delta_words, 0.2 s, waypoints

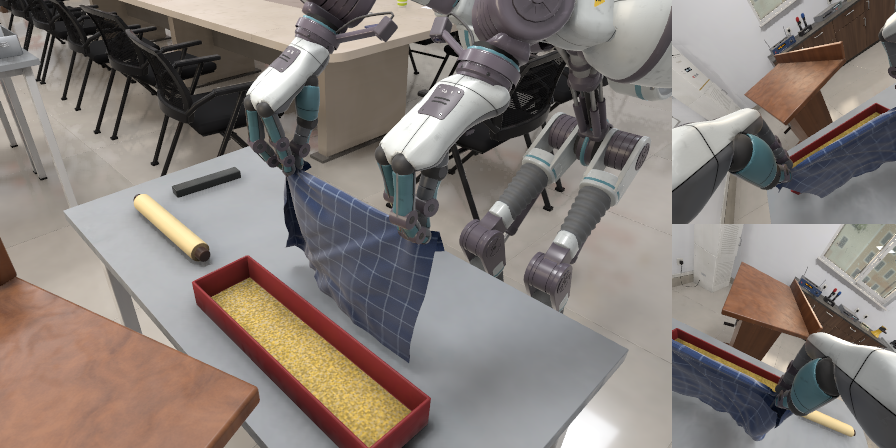R -77 339 691, 0 100 0, -82 0 -57, 0, tips 20 46 154, 28 62 154, 5 59 154. L 84 328 505, 0 100 0, 76 0 65, 0, tips 19 -49 154, 29 -63 155, 5 -60 154. Base. Camera 1363, -1 55 84, 100 2 0

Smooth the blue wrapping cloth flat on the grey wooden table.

R right 0t505533487i501480491m501492496 L right 0t506468487i499521490m501508496 B500500500
